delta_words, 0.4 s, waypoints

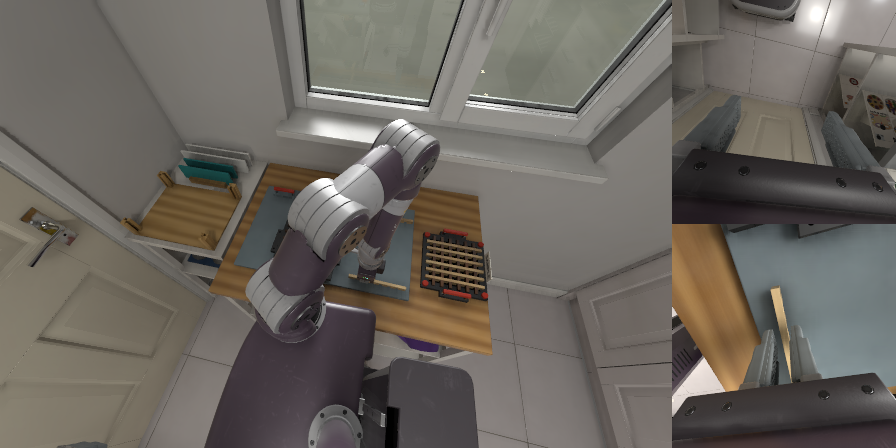R 93 793 302, 0 100 0, 24 0 97, 18. L -463 642 -147, 0 100 0, -18 0 -98, 94. Base. Head -80 58. Camera 847, 0 85 53, 100 0 0

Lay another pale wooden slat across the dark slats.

R right 2 down 15 near 1 tipaway 0 L right 0 B500500500
